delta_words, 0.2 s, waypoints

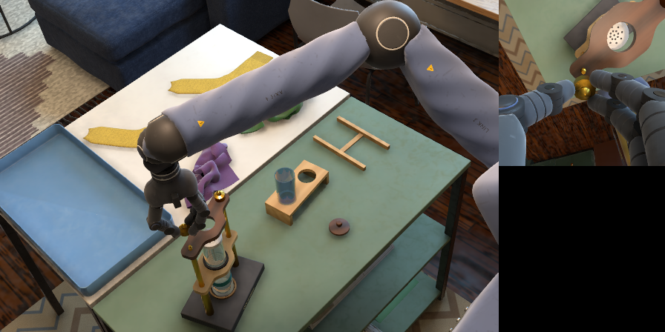R -284 1175 914, 0 100 0, 93 0 36, 15, tips 0 -19 176, 15 18 178, -15 18 178. Camera 1576, -8 73 67, 99 11 0

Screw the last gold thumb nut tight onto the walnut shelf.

R down 20 cw 1 close 14t500512495i500490497m500489496
